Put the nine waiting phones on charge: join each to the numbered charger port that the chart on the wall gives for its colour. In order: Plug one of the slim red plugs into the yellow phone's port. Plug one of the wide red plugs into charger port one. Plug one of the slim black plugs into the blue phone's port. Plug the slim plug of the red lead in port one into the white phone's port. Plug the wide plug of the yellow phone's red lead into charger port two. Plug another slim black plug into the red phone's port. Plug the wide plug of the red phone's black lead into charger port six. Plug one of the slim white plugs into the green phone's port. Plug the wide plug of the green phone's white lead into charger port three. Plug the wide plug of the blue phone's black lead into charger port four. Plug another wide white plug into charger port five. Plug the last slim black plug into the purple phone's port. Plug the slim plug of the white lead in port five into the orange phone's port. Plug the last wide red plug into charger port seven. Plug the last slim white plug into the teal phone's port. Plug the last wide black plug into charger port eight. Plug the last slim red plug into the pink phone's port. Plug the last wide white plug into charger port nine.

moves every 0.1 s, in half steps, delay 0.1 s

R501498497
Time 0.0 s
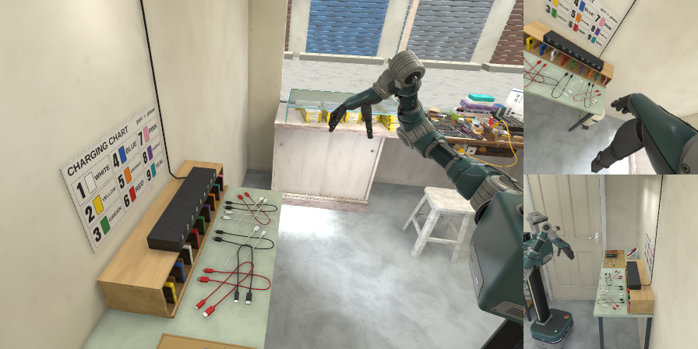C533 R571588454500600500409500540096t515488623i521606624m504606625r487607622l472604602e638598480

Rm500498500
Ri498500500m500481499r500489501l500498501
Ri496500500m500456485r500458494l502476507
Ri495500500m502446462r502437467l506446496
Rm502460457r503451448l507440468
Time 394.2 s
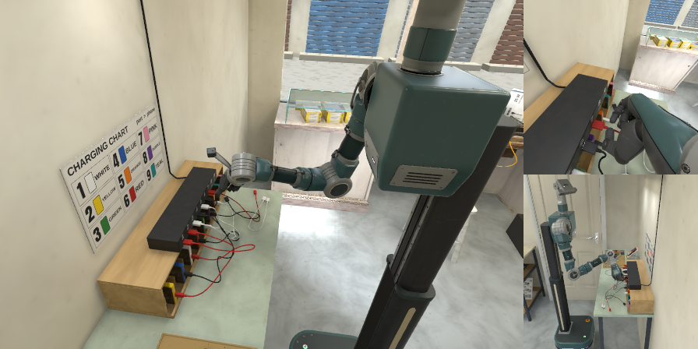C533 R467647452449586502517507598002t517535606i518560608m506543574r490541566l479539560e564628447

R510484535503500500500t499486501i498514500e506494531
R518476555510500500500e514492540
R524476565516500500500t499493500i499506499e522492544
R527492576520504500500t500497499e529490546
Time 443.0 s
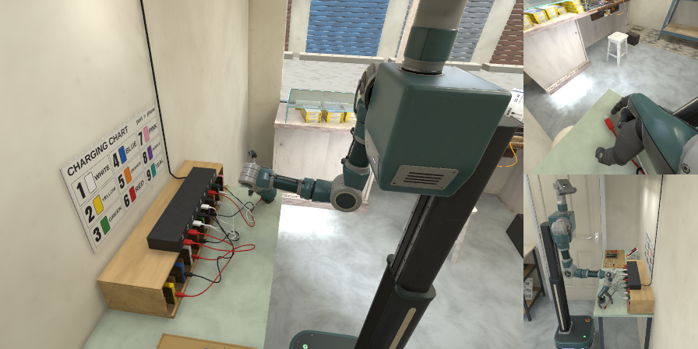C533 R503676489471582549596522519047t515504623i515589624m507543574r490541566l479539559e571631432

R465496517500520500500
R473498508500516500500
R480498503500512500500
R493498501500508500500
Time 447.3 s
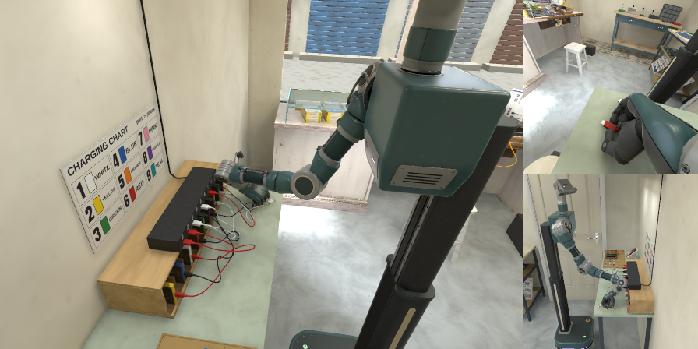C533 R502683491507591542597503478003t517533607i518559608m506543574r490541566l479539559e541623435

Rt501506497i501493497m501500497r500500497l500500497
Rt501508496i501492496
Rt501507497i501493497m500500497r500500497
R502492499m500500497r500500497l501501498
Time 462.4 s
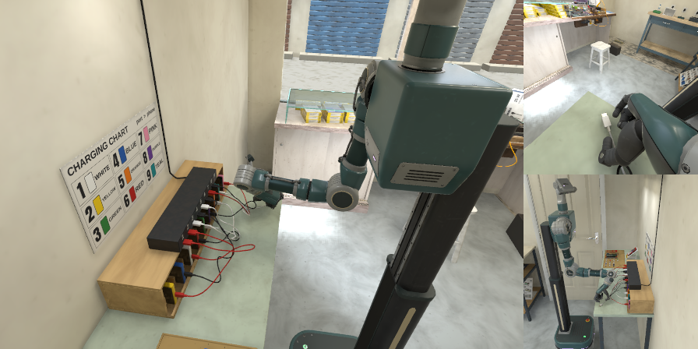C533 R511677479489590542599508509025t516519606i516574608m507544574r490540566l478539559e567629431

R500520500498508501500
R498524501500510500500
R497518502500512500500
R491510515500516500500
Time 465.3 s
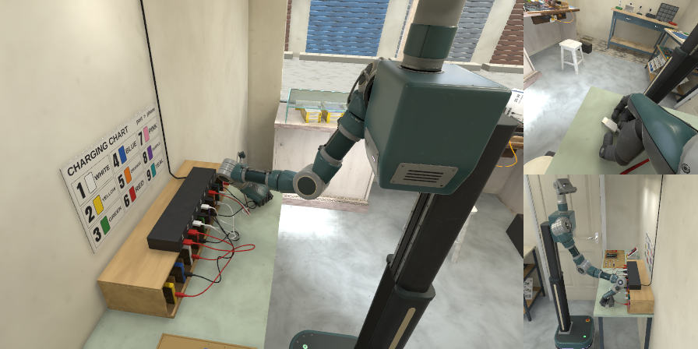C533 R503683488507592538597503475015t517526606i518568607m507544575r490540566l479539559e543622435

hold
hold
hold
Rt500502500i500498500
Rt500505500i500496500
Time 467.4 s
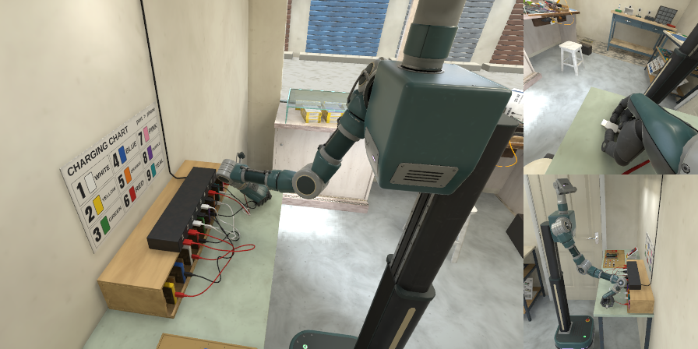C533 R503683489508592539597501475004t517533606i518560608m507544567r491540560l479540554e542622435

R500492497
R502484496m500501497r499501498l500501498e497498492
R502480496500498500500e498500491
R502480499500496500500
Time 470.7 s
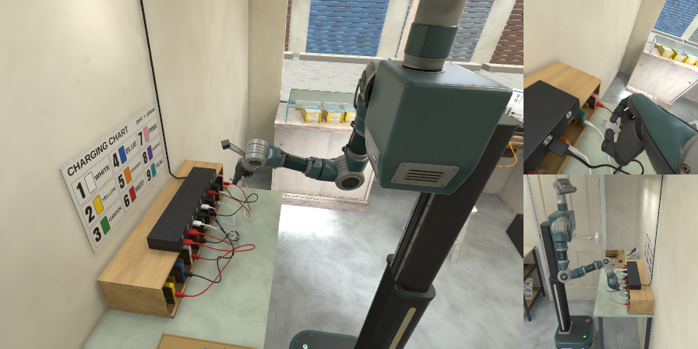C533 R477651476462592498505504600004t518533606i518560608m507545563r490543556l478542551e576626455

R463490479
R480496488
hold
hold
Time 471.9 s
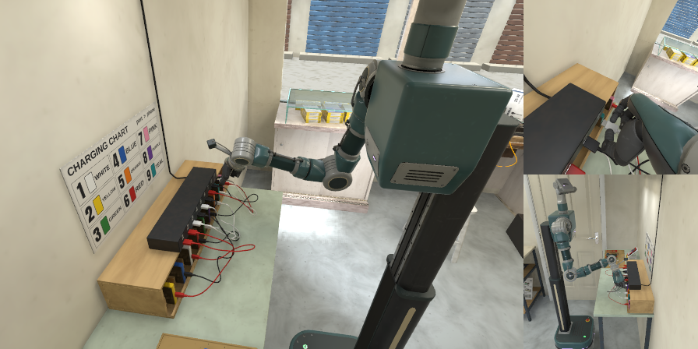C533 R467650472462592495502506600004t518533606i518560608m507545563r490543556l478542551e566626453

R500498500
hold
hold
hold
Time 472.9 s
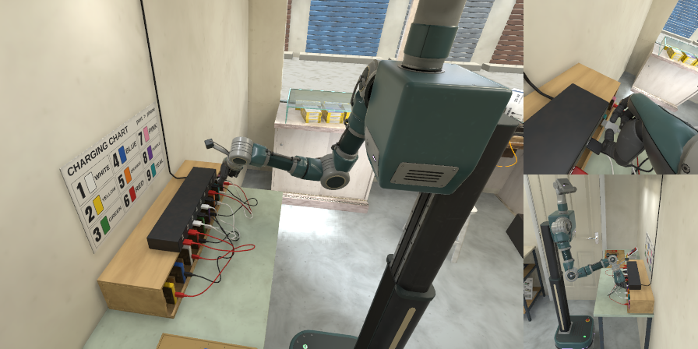C533 R466650472463593494502507600004t518533606i518560608m507545563r490543556l478542551e564625454

R492498499
R494498499
R492498499
R490500497
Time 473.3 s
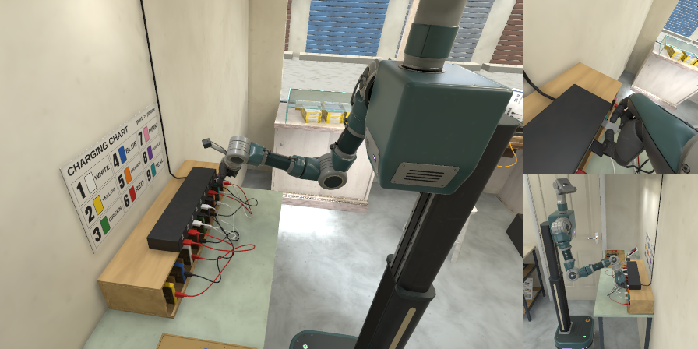C533 R464650473464593494502507600004t517533606i518560608m507545563r490543556l478542551e562625454

hold
R493498498
hold
hold
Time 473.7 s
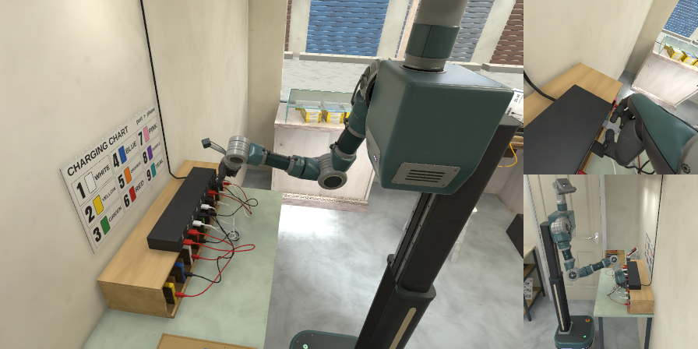C533 R464650473464593494502507600004t516533606i518560608m507545563r490543556l478542551e562625454

R490498497
hold
R488498497
hold
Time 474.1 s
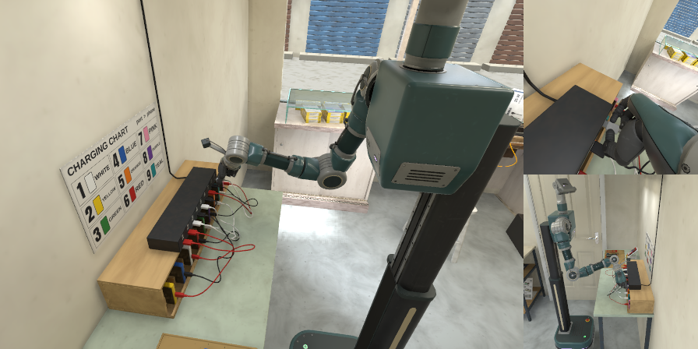C533 R464650473464593494502507600004t516533606i518560608m507545563r490543556l478542551e561625454

hold
hold
R492500496t503511495i503488493
R492500496501500502500t504517491i504482489r500500501l500500501
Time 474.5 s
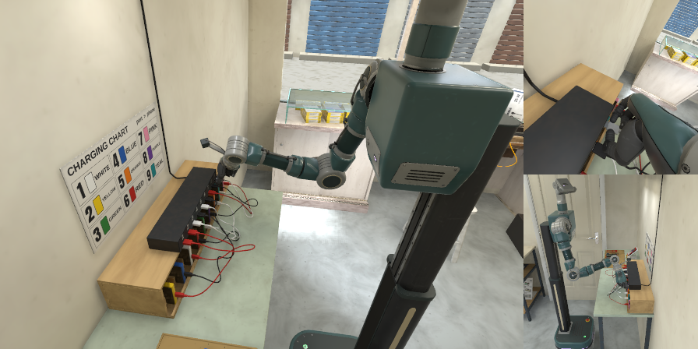C533 R463650473464593494502507600004t516533606i518560608m507545563r490543556l478542551e561625454

R486500496t504518490i503482487
R483500495t505519490i503480487
R482500496501498502500i504480487r500500499
R482500496
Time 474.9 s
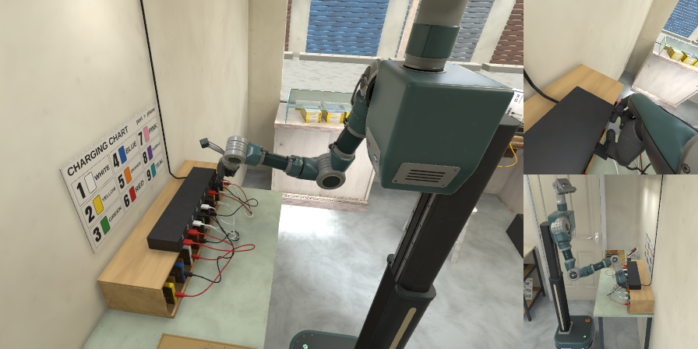C533 R463650473464593494502507600004t515533606i519560608m507545563r490543557l478542551e560625454

R482500496
R481500495
Rt504520488i504481488l501500499
hold
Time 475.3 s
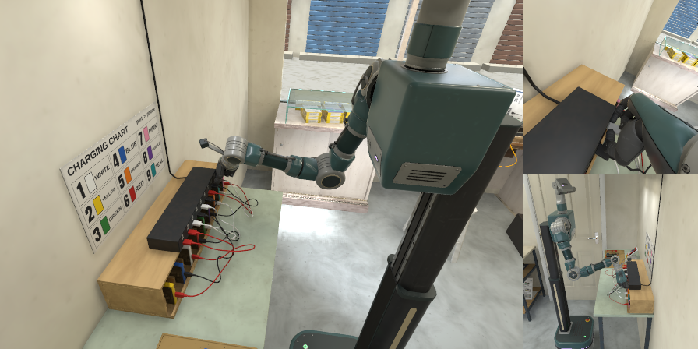C533 R462650473463593495502506600004t516533606i518560608m507545563r490543556l478542551e559624454

hold
R490498497t502511495i502490495
R499496498t501500500i500499500l500500501
R502492499t500499500i500501500
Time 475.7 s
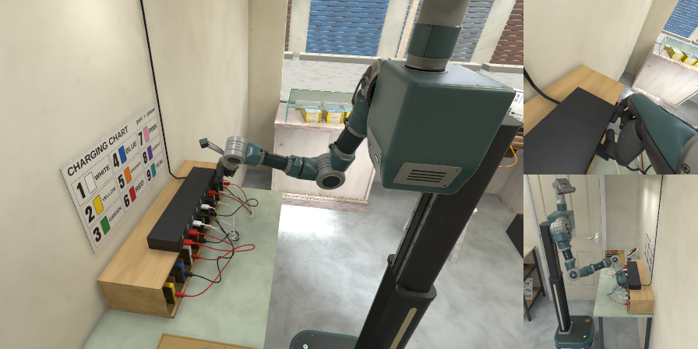C533 R462650473463593495502507600004t516533606i518560608m507545563r490543556l478542551e559624453

R505488496501500502500t500498500i500502499
R515486496501506507500t500497500i500502499
R526488495501512512500
R535496493501516514500i499502500m500499502r500499502l500499501
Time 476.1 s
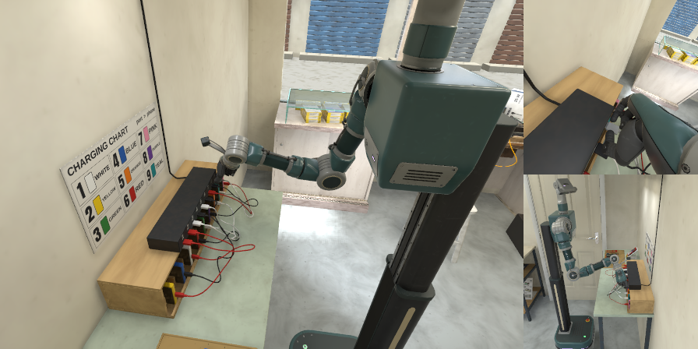C533 R463648473460592496504507600008t516531606i518562607m507545563r490543556l478542551e561625453

R533504494501516514500t501500500i500502500m500499506r500498504l500498503
R523512494500510510500i500501500m500498507r500499503l501498505
R510516497t501500500m500499507r500499506l501499503
R503510498m499500505
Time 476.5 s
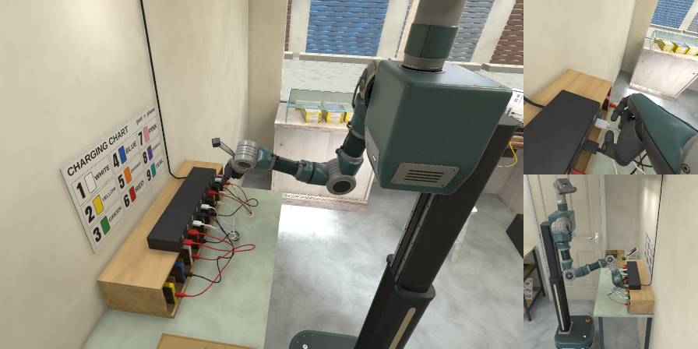C533 R469650472453588500512507599008t517530606i518564608m507543569r490541559l478540555e569627450

Rm499501504l500500502
R503500498r500500502
Rr500500502
Rl500500502
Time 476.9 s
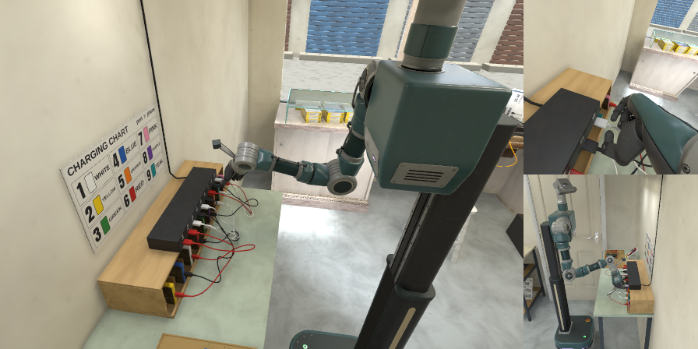C533 R469651472453588500513507599009t517530606i518564608m506543574r490541564l478540557e569627450

Rr500499502
R500498497t500505500i500495500l501499502
R498498497500502500500e493498508
R495500497i501495500e489498506
R492498499t501502500i501495500
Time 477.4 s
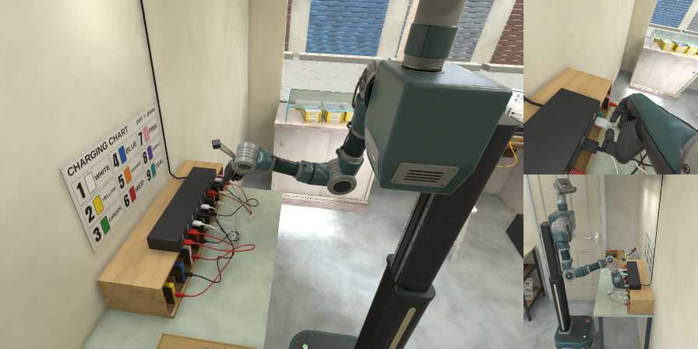C533 R468651472453588500513507599003t517534606i518561608m506543574r490540566l479539560e569627450

R489496499i501495500
R483494498i500495500
R480494498t500497500i501494499
R479496496i501494499
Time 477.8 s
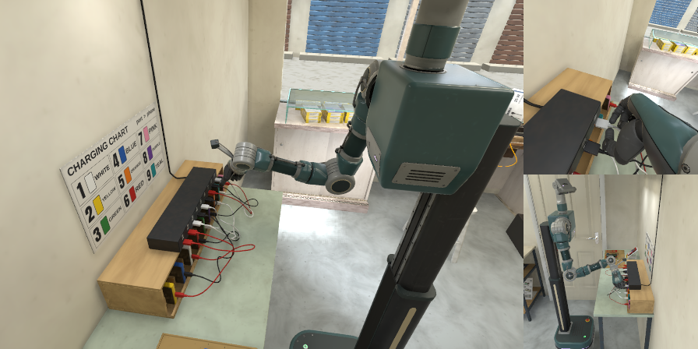C533 R468651473454589500514507599002t517534607i518559609m506543574r490540566l479539560e567627450

R479496496i501493499
hold
Rt500501499i500497498
Rt500506498i501494496m500500499r500501498l500501499
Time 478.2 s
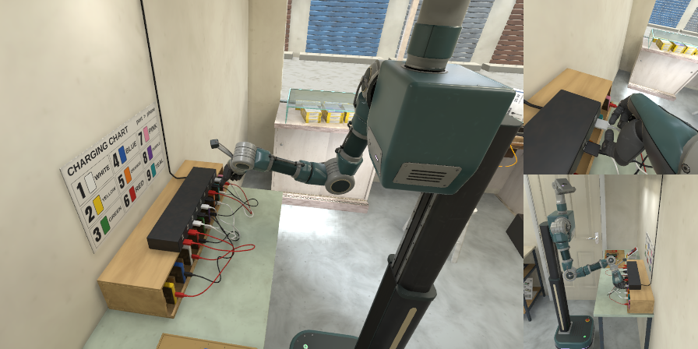C533 R468651473454589501515507599003t517532607i518557610m506543574r490540566l479539560e567627450

Rt501510496i502490494m500500497r500500497l500500497
Rt501511495i502487493
R488494497t501510495i502489494l501500499
R497494500504498502500t500505497i499497498m500500501r500500501
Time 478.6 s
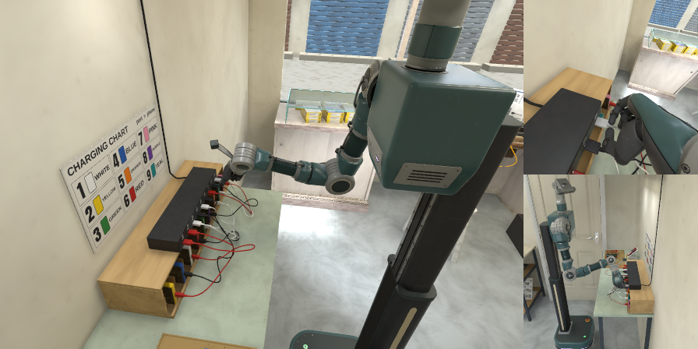C533 R468651472454589501515507599000t518538605i522551604m506543571r491540564l479539557e566627450

R503492495t500497501i497508503m500500503l500500502
R512488496t500495502i498509503m500500502r500500502
R511480489t500495502i498508503m500500502
R509480475l500500501
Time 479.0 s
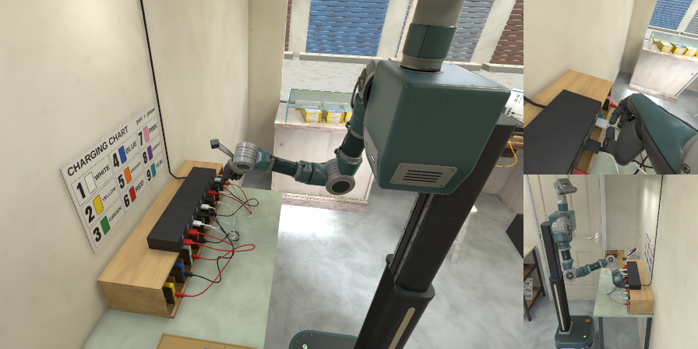C533 R468649472453588502513505599000t517535606i519558607m506543573r491540565l479539559e568627450

R502486460t500499501i500501501
R494498451e488500491
R493510455e490498503
R495518471e494496512
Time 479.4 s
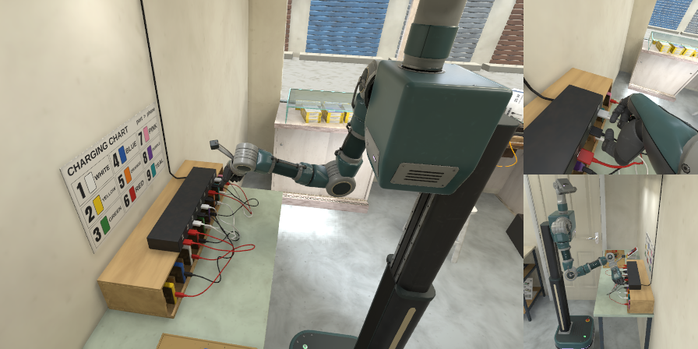C533 R468647464453588502513505599004t517533607i518560608m506543574r491540566l479539560e567627448

R499518486e499498511
hold
R503502498
hold
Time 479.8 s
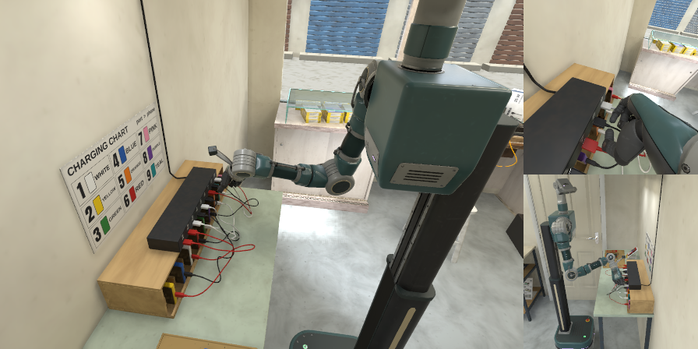C533 R467650462453588502514505599004t517533607i518560608m506543574r491540566l479539560e567627449

hold
R496502498500498500500t500506500i500494500
R493502498
R489500499i501494499
R488498497i501494499
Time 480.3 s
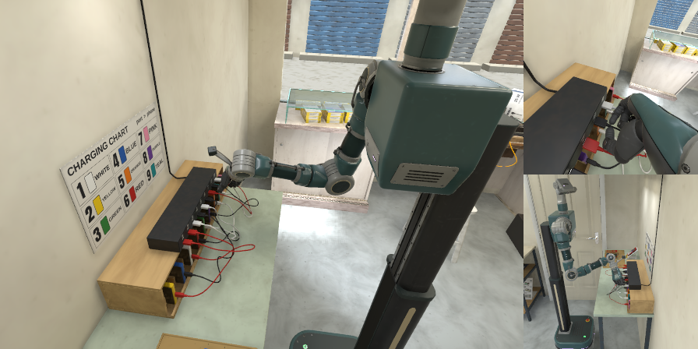C533 R467651462453588501513505599000t517537607i518556609m506543574r491540566l479539560e566627449

R485496497
R479496496t501502499i501495499
R478496497t501505499i501494498
hold
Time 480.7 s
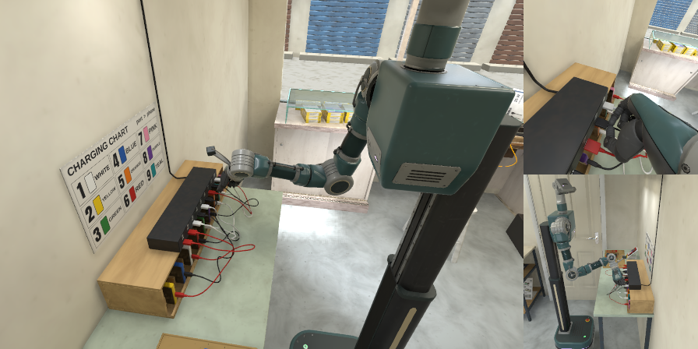C533 R466651462454589501513505599000t517539607i519554609m506543574r491540566l479539560e564627449

Rt501505499
Rt501500499
hold
hold
R489496496i500497499
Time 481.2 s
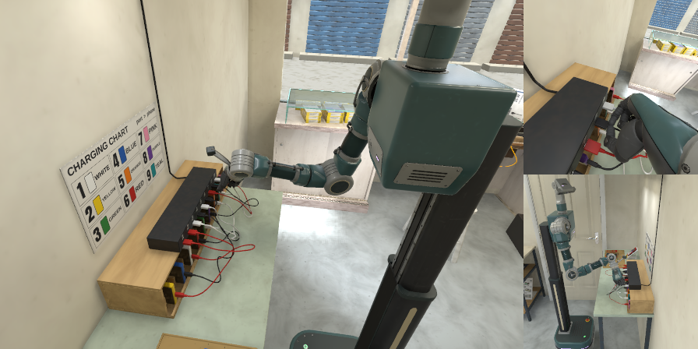C533 R466651462454589502514505599000t517539607i519553608m506543574r491540566l479539560e564627449

R500496497t500499500i500500499
R505490496t500497500i499504500
R508484494t500495500i499506500
R508480481i499506500
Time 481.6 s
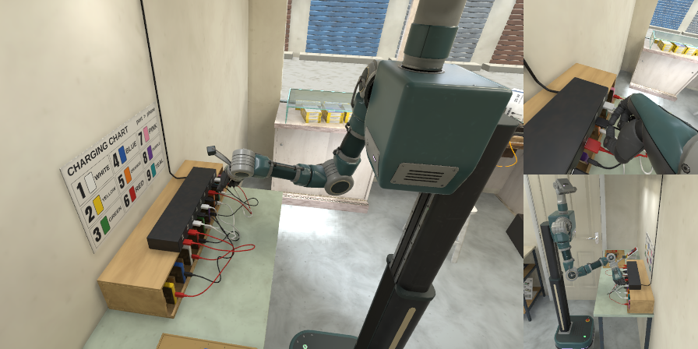C533 R466650462453588501512506599000t517537607i518556608m506543574r491540566l479539560e566627449

R507484467e492500493
R503492455e486498498
R496502452e482496506
R496514465i500499500e487496503
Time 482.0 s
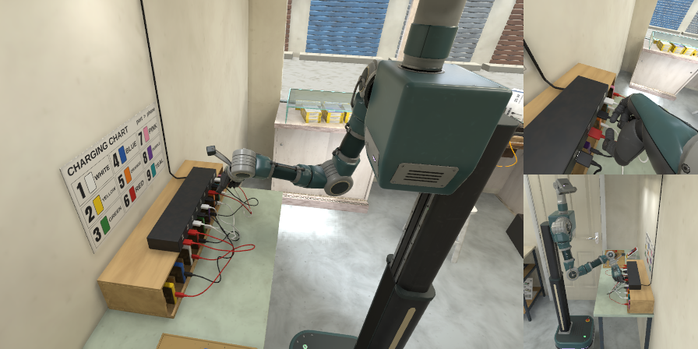C533 R467648455453588501513505599003t517534607i518561608m506543574r491540566l479539560e565627448

R497518480
R498514491
hold
hold
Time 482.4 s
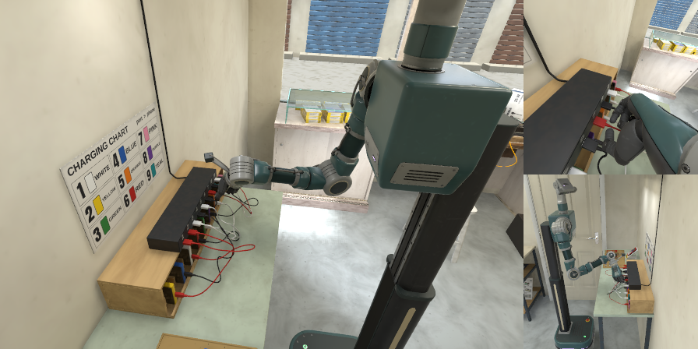C533 R466651452453588501513505599003t517534607i518560608m506543574r491540566l479539560e563627448

hold
R499498498t500504500i501494500
R495498497
R490498497t500504500i501494500
R488498497i500495499
R483498498i500495499
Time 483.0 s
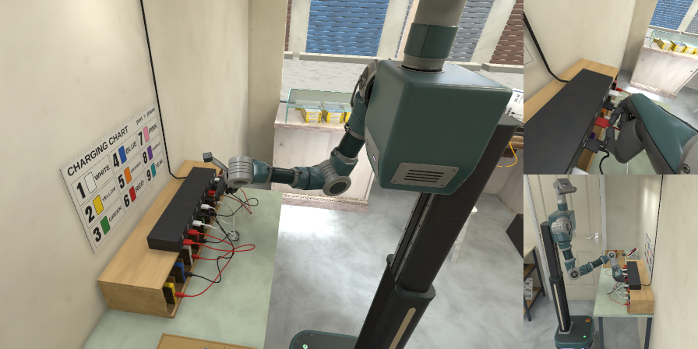C533 R465651452453588501513505599000t517538607i519555608m506543574r491540566l479539560e562627447

R479496496t500503500i501495499
R478496495t501504500i501495499
R476496496t501505500
Rt501505499
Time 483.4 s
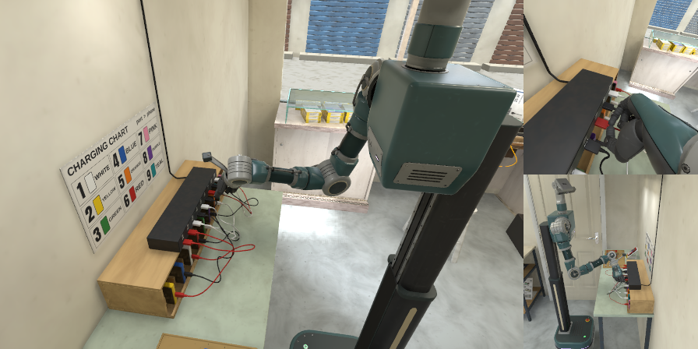C533 R465651452454589502513505599000t517540607i519554609m506543574r491540566l479539560e561626447

Rt501506499
Rt501501498
Rt501503497i501497498
R479498496t501505496i501495497m500500499r499501499l500500499
R489496496t501503498i501497499
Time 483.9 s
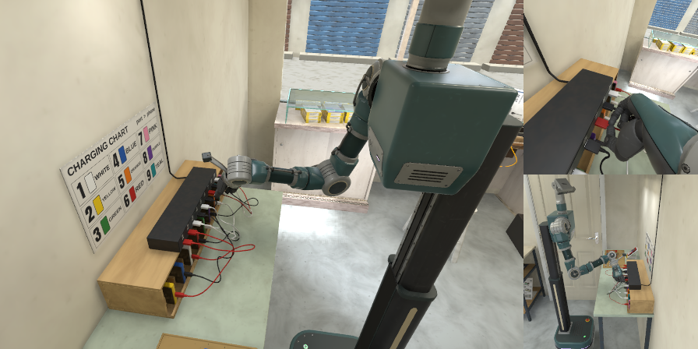C533 R465651452454589502514505599000t517541607i519554608m506543574r491540566l479539560e561626447

R499494496t501497499i500502500r500501500
R506490495t500492500i499505500m500500501r500500501l500500501
R507486492t500492500i499506500
R508484484
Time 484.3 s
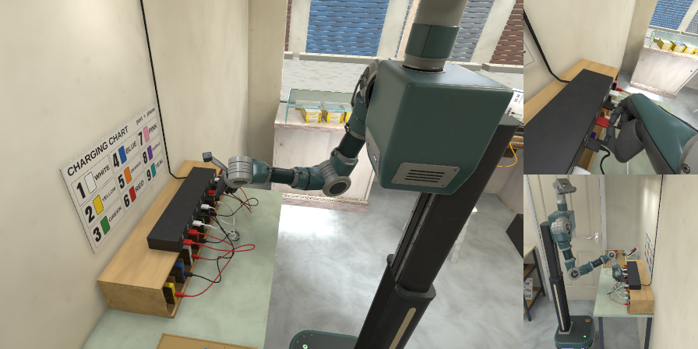C533 R465650451453588501513506599000t518539606i519557608m506543574r490541565l479539559e562627447

R505484471t500498500
R502492458e488500484
R497504454
R496516465i500499500
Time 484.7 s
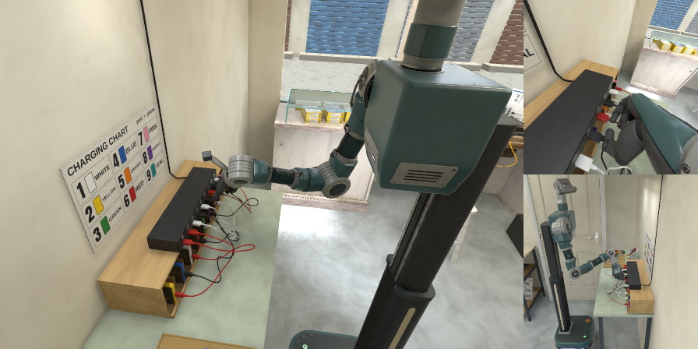C533 R465647447453588501512506599004t517533606i518561608m506543575r490540566l478539560e561627445

R497520480
R501516492
R502506496
hold
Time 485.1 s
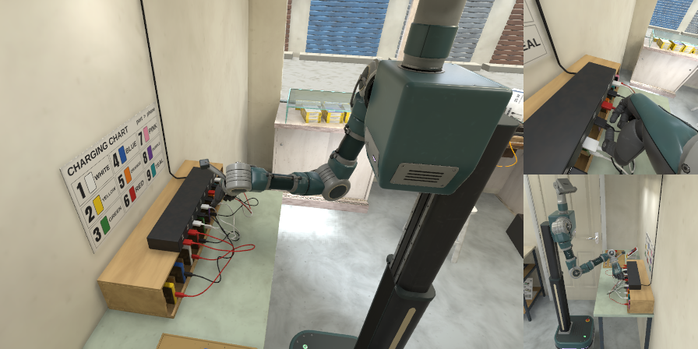C533 R464651442453588501513505599003t517533606i518560608m506543575r490540566l478539560e561627442

hold
R499498498t500505500i500495500
R494496499502500499500
R490494497i501495500
R488494497i501495499
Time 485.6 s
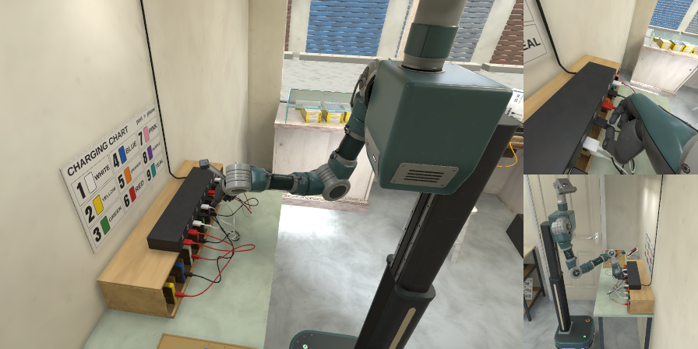C533 R464651442453589501513505599000t517537606i518557608m506543574r490540566l478539560e560627442

R485494497t500501500i501495499
R479496496t500501500
R478496495t500503500i500495499
R478498495t500504500
